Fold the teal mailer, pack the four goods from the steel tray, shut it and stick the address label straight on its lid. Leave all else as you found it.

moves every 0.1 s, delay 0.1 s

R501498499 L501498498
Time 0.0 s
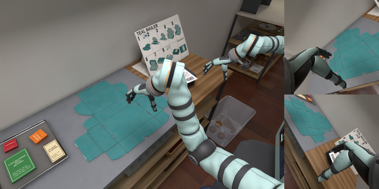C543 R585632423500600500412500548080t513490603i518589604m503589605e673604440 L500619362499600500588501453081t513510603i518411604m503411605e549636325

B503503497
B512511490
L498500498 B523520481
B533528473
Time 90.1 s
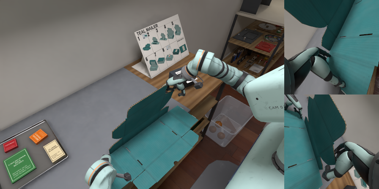C543 R535637391507600498404507526026t513513590i513566591m505537562e614630409 L467678328500600501526501403058t512509603i513412604m505463563e471651234

R518508485499485498500 Lt503494501i500505501
R517510484499485498500i500498500 Lt503495501i499505501
R516511485500486498500 Li499507502
R516512487500486498500e510514492 Li499508502
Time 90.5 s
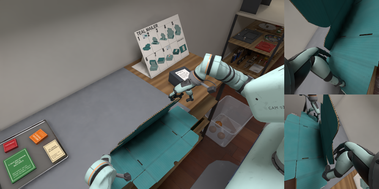C543 R542641385509600500401509503026t513513590i513566591m505537562e619636407 L467678328500600500526500403058t512508603i513412604m505463563e471651235

R514512488499486498500 Li499510502
R513512489500487498500 Li500511502
R512514490500488498500 Li500512502
R511514490500488498500 Li500513503
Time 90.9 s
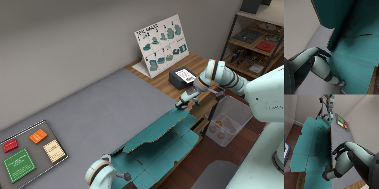C543 R549647380512599502402512483025t513513590i513565592m505537562e624642403 L467678328500600501526501403056t513507604i513414604m505463563e471651235

R509513492500490498500i500500499e505515490 Li500514503
R508511494500492499500 Li500514503
R506508496500494499500i500501500 Lt502497500
R504505497500496499500
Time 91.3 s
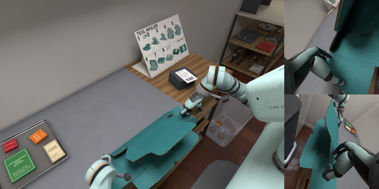C543 R553652377513599504406513469025t513513590i513565591m505537562e626647399 L467678328500600501526501403054t513506604i512416605m505463563e471651234

R502503498 Li501513502
L500504498
Ri500500501 Lt501497501
hold
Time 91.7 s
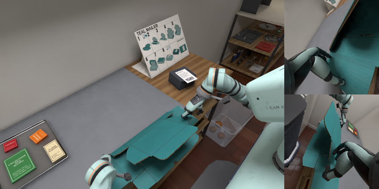C543 R553654377513599504407514467026t513513590i513566591m505537562e627648399 L467678328500600501526501403052t514505604i512417605m505463563e471651234

hold
hold
Lt500498500
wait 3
Li501511502
Lt499498500
hold
